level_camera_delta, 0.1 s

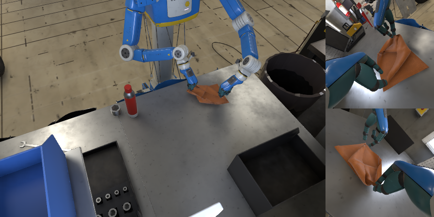R 154 963 824, 0 100 0, 49 0 -87, 0, tips 14 37 125, 17 51 126, 7 46 63. L 338 955 771, 2 100 1, 89 -3 46, 11, tips 14 -28 124, 17 -66 127, 6 -44 73. Base. Camera 999, 0 82 58, 100 1 0

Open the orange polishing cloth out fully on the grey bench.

R500500500t503527489i505476489m500499501 L500507500500500500507t500505500i499495500m500500501 B500500500
